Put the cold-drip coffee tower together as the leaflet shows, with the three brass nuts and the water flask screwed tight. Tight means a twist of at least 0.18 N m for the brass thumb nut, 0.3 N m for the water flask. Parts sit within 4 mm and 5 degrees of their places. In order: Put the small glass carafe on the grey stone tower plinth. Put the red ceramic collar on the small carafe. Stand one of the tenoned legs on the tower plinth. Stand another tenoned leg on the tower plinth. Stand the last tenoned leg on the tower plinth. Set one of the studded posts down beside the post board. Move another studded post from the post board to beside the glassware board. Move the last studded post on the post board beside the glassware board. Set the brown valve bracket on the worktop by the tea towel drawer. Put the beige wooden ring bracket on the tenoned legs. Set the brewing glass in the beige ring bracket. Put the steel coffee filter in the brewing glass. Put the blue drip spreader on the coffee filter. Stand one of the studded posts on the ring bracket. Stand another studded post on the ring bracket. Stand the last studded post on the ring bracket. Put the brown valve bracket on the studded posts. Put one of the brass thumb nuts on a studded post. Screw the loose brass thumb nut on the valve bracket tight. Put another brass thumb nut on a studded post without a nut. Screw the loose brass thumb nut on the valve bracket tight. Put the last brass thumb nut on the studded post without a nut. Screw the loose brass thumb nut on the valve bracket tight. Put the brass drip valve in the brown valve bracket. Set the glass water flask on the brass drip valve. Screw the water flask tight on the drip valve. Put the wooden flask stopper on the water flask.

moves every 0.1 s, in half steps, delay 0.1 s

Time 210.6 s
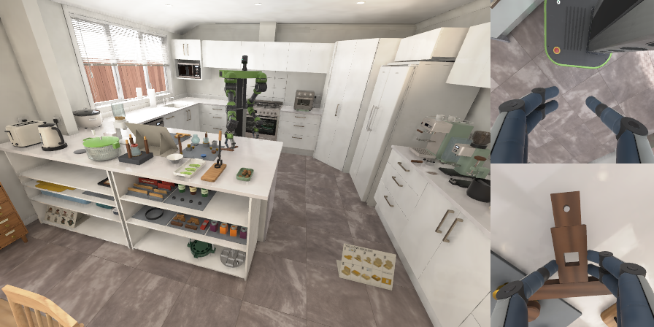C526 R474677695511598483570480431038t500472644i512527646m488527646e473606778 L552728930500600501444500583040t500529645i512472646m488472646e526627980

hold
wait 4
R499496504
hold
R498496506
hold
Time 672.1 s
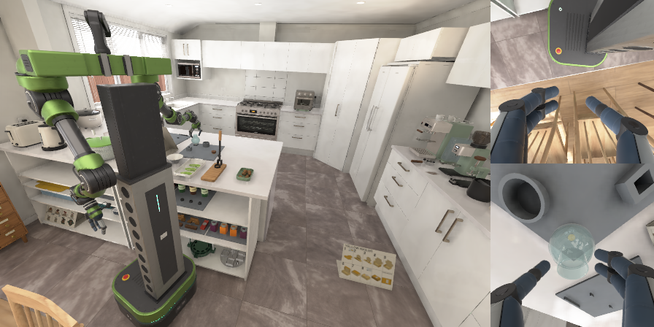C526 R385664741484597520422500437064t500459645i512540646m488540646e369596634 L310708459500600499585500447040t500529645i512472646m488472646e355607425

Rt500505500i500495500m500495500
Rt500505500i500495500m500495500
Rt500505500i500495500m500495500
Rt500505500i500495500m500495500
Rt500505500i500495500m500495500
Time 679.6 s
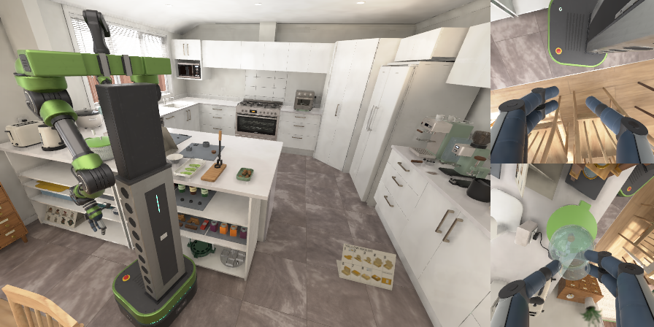C526 R225581667478597491528497404033t500475644i512526646m488526646e295579611 L311708458501600499584499446040t500529645i512472646m488472646e355607423

B446512475
B441513473
B441513473
B446512475
B455510479
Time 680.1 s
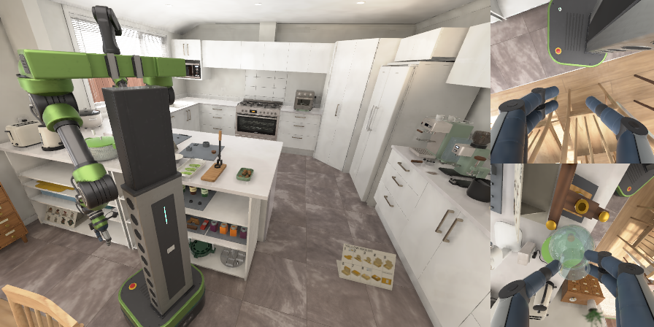C526 R264579654476597494519498402033t500475644i512526646m488526646e324580596 L330708439500600500579500439040t500529645i512472646m488472646e368607403

B468507485
B484503492
hold
hold
hold
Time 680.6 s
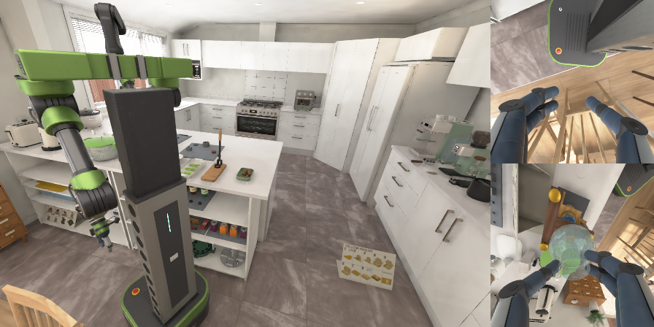C526 R277580649476597494516498401033t500475644i512526646m488526646e338579587 L335708432500600500577500436040t500529645i512472646m488472646e374607393

hold
hold
hold
hold
hold
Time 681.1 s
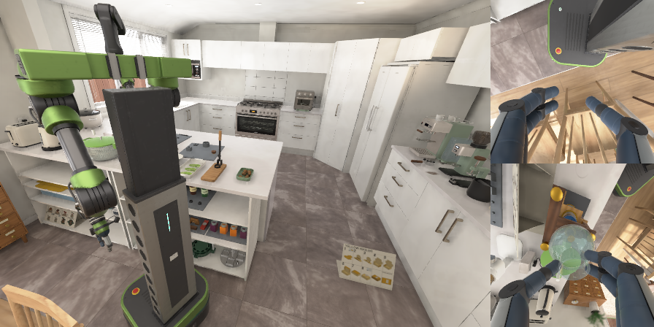C526 R276580650476597494516498401033t500475644i512526646m488526646e338579587 L335708433500600500577500436040t500529645i512472646m488472646e374607393

hold
L500500500
hold
hold
hold
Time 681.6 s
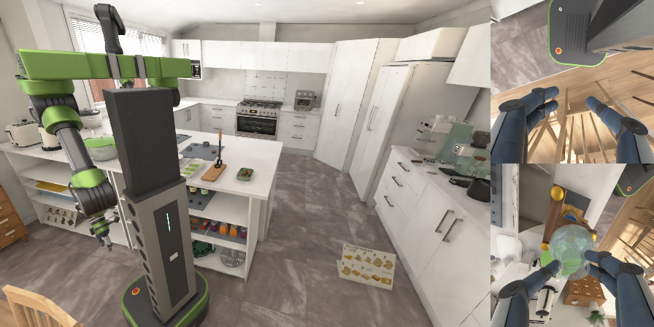C526 R276580650477597494516498401033t500475644i512526646m488526646e338579587 L334708433500600499577500436040t500529645i512472646m488472646e374607393

hold
hold
Rt500526490i500474490m500474490
hold
hold
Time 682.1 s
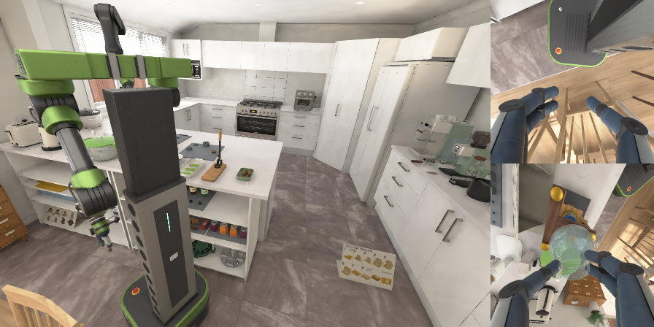C526 R276580650477597494516498401033t500475644i512526646m488526646e338579587 L334708433500600499577500436040t500529645i512472646m488472646e374607393

hold
R506504500
R507514503498500499500
R507520503
R506522502
R503520499
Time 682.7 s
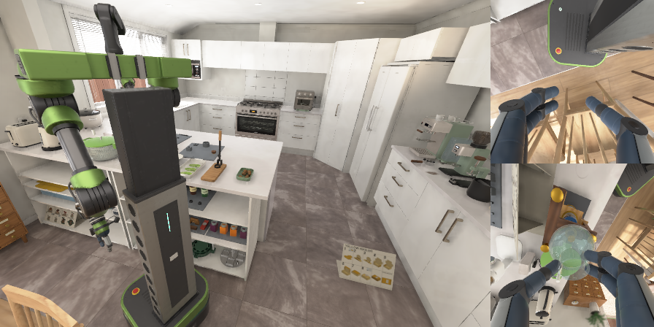C526 R277582651477597494516497401033t500475644i512525646m488526646e339580587 L334708433500600500577500436040t500529645i512472646m488472646e374607393

R501518498
R501512496
hold
hold
hold
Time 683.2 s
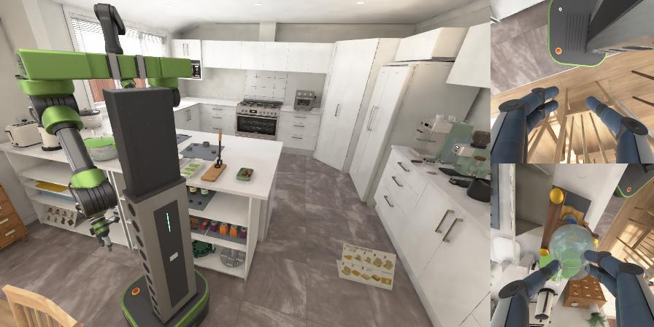C526 R277586651477597493516497401033t500475644i512525646m488526646e340582586 L334708433500600499577500436040t500529645i512472646m488472646e374607393

hold
hold
R503496497
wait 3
R503500499
R501500498500502500500
R501500496500514500500
R501498496500528500500
R502498494500540500500
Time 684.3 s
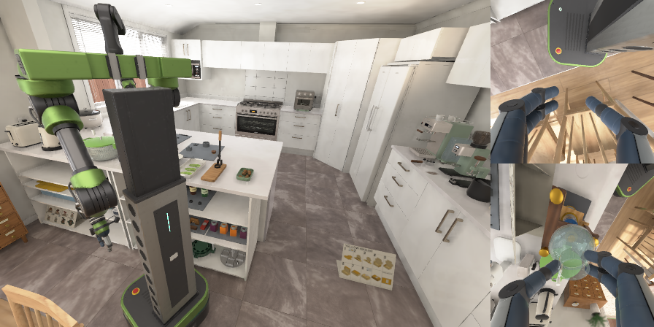C526 R277586651477597493514497401033t500475644i512525646m488526646e340582586 L334708433500600499577500436040t500529645i512472646m488472646e374607393

R502498494500546500500
R502498494500548500500
R504498495500550500500
R502498494500550500500
R504498495500550500500
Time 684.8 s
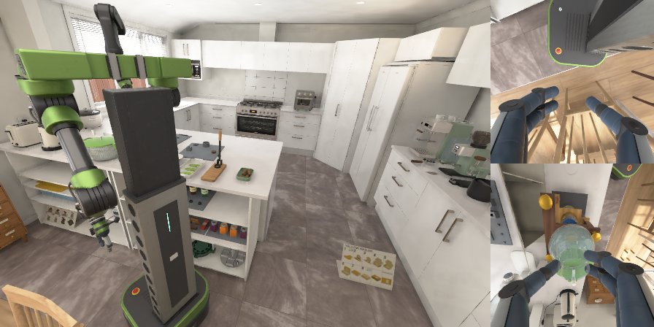C526 R277586651476597500485497401033t500475644i512525646m488526646e337582584 L334708433500600499577500436040t500529645i512472646m488472646e374607393

R501498496500548500500
R501498496500548500500
R501498496500548500500
R502498494500548500500
R502496494500550500500
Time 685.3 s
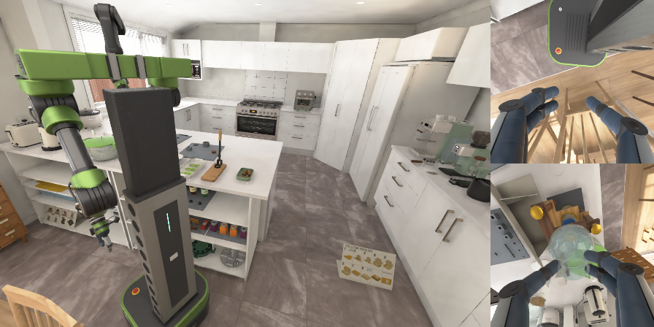C526 R277586650477597508454497411033t500475644i512525646m488526646e334580582 L334708433500600499577500436040t500529645i512472646m488472646e374607393

R502496494500550500500
R500496494500548500500
R501498496500546500500t500521493i500481493m500480493
R501498496500534500500t500507498i500493498m500493498
Rt500499500i500501500m500501500
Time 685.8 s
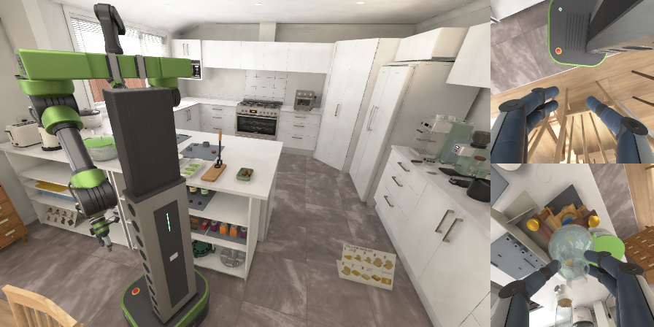C526 R277586650481597515428497430034t500475644i512525646m488526646e331576581 L334708433500600499577500436040t500529645i512472646m488472646e374607393

Rt500498500i500502500m500502500
Rt500498500i500503500m500503500
Rt500497500i500504500m500504500
Rt500495500i500505500m500505500
hold
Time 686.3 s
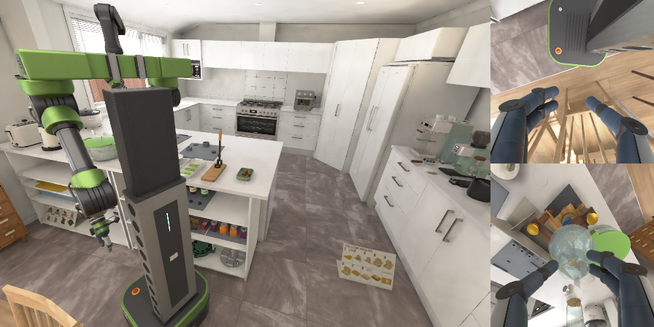C526 R277586650483597517422497437043t500470645i512530646m488530646e330575581 L334708433500600499577500436040t500529645i512472646m488472646e374607393

Rt500497501
Rt500498501
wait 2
R503496499498500499500i500500501
R500496500491500490500
R497494501482500480500
R495494502474500473500
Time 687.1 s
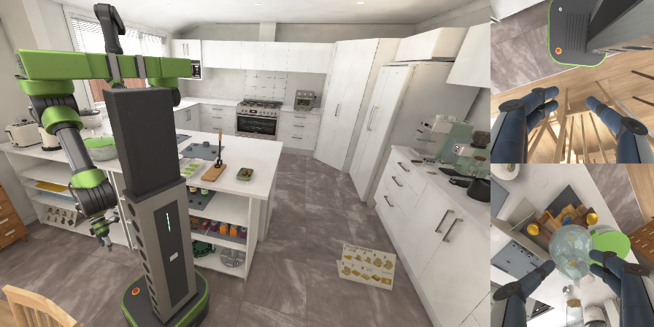C526 R277586650483597516422497437050t500466646i512533647m488533646e330574581 L334708433500600500577500436040t500529645i512472646m488472646e374607393

R496494500473492470500
R498494499481460477500
R501496498491422486500
R503498497496390494500
R505498498501376498500
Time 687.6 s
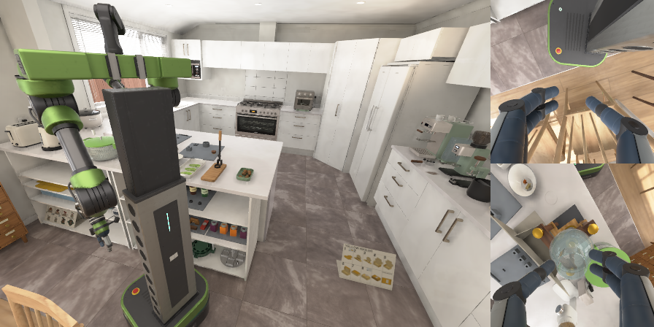C526 R276585650499600500433500426050t500466646i512533647m488533646e327559584 L334708433500600499577500436040t500529645i512472646m488472646e374607393

R505498498502370501500
R504498500502370501500
R504498500502368501500
R504498501502374501500t500504500i500495500m500497501
R504498500502406501500t500512500i500488500m500489501
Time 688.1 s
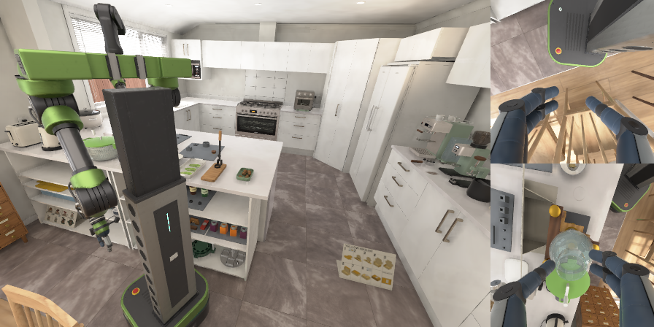C526 R276585650500600499512499401050t500466646i512533647m488533646e332575583 L334708433500600500577500436040t500529645i512472646m488472646e374607393

Rm500488500
R503498499501476503500t500507498i500494498m500494498
Rt500517493i500488495m500488495
R501500498t500528487i500480492m500479492
R501500498500506500500t500529487i500478492m500477492
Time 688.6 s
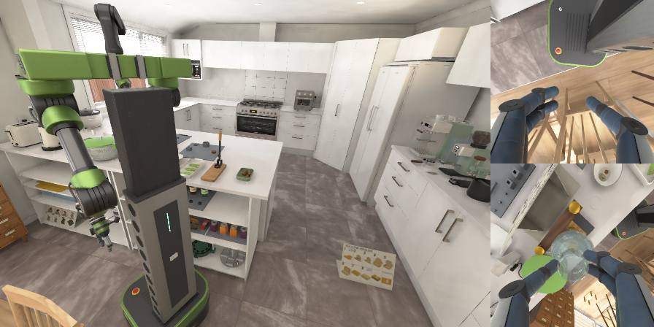C526 R277585650500600500551500414035t500474645i512524646m488527646e336579585 L334708433500600499577500436040t500529645i512472646m488472646e374607393

R501498496500540500500t500529487i500476491m500475491
R501498496500580500500
R501498498500612500500
R499498497500628500500
R499498497501634498500
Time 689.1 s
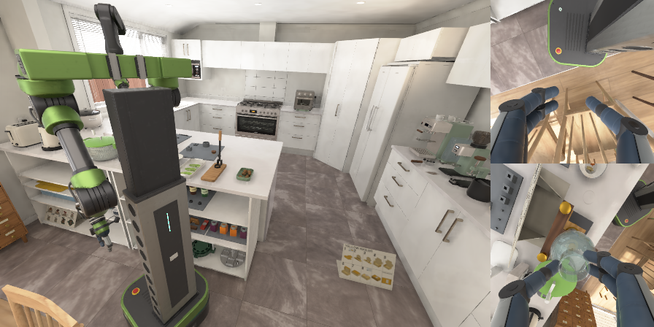C526 R277586650500600499522499403033t500476644i512524646m488527646e334577584 L335708433500600499577500436040t500529645i512472646m488472646e374607393

R501498498503638499500
R501498498503638499500
R503498497503632499500t500522492i500482494m500480494
R503498497501596498500t500508498i500494499m500493499
R503498497501550498500t500499500i500501500m500501500
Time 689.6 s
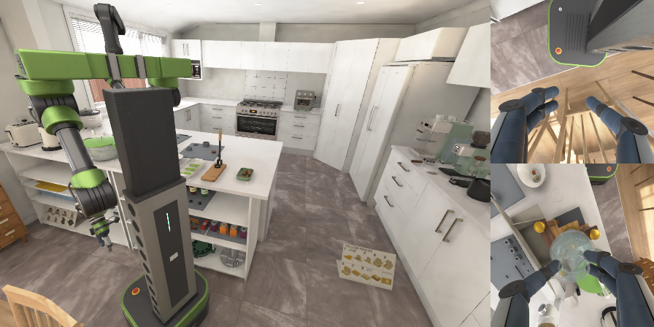C526 R276586650499600499437499422033t500476644i512524646m488527646e327561584 L334708433500600500577500436040t500529645i512472646m488472646e374607393

R503498499501484498500t500498500i500502500m500502500
R503498499500430500500t500497500i500503500m500503500
R503498499500394500500t500497500i500504500m500504500
R503498497502376501500t500494500i500506500m500504500
R505498498503368499500t500494501m500502500
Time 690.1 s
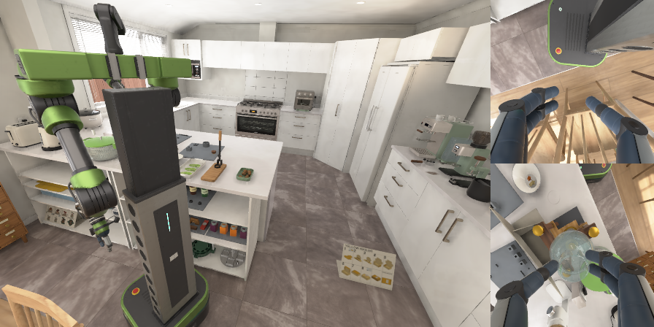C526 R276586650499600499442499418041t500471644i512528646m488531646e327562584 L334708433500600500577500436040t500529645i512472646m488472646e374607393

R505498498502366501500t500496501
R506498500502366501500
R504498500502370501500t500503500i500497500m500497500
R504496500502402501500t500512500i500489500m500489500
R502494501502440501500i500489500m500489500
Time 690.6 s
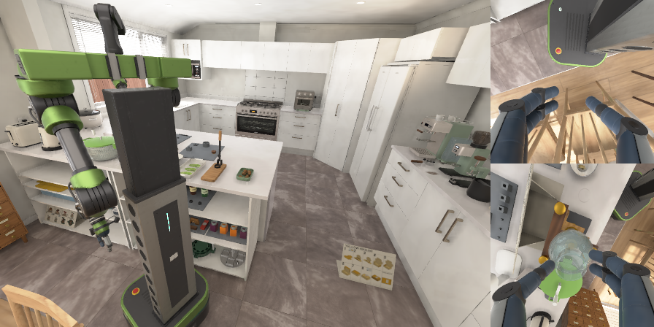C526 R276586650501600499527499404049t500466645i512532646m488532646e334577584 L334708433500600500577500436040t500529645i512472646m488472646e374607393

Rt500506498i500496499m500496499
Rt500515494i500491497m500488496
Rt500526488i500482493m500479492
Rt500527488i500480493m500477492
Rt500529488i500477492m500474491
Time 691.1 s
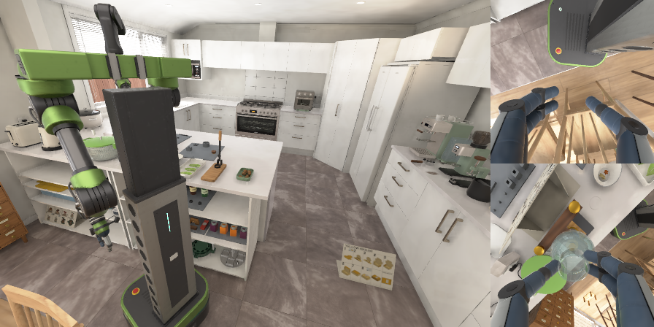C526 R276586650501600500551499414034t500475644i512525646m488527646e336579585 L334708433500600499577500436040t500529645i512472646m488472646e374607393

R503494497t500528488
Rt500526490i500479493m500475492
Rt500520493i500484495m500480494
R501496498501498503500t500519494i500485496
hold
R501498498502504501500
R501498496500536500500
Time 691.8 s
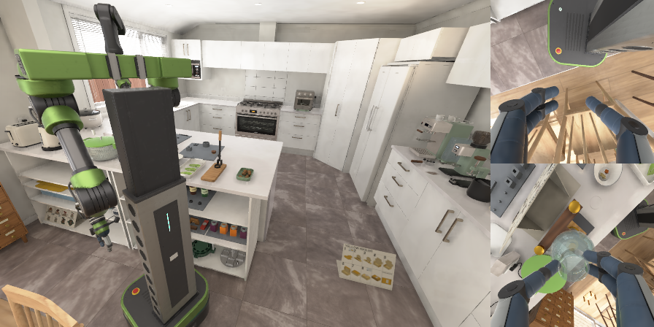C526 R276586650500600500551500414034t500474644i512524646m488527646e336579585 L334708433500600499577500436040t500529645i512472646m488472646e374607393

R501500496500576500500
R501498496500610500500
R501498496500628500500t500524491i500483495m500479493
R501498496501634498500t500527489i500481493m500477492
R501498498503636499500t500529487i500479492m500475491
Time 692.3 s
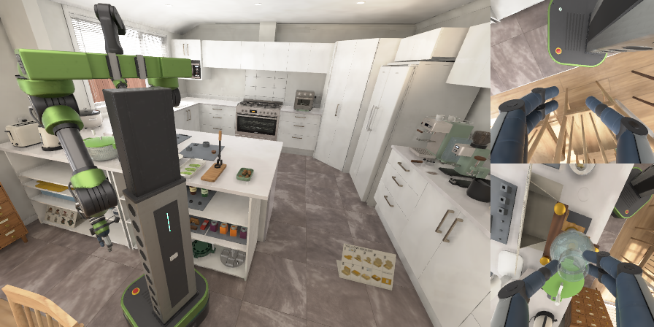C526 R277586650500600499507499400034t500474644i512524646m488526646e332575583 L334708433500600499577500436040t500529645i512472646m488472646e374607393

R501498498503636499500
R503498499503632499500t500523491i500483494m500479493
R504496500501600498500t500509497i500493498m500492498
R503496497501556498500t500499500i500501500m500501500
R503496497501490498500t500498500i500502500m500502500
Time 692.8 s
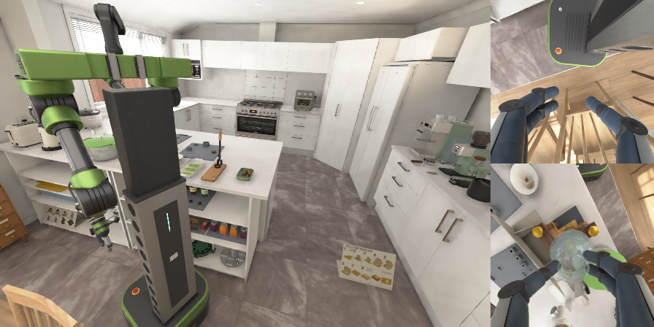C526 R276586650499600500428499431034t500474644i512524646m488527646e326557584 L334708433500600500577500436040t500529645i512472646m488472646e374607393

R501498496500432500500t500497500i500503500m500503500
R503498497500392500500t500497500i500504500m500503500
R505498498500374500500t500495501i500506500m500504500
R506498500503368499500t500494501
R504498500502366501500t500496501i500504501
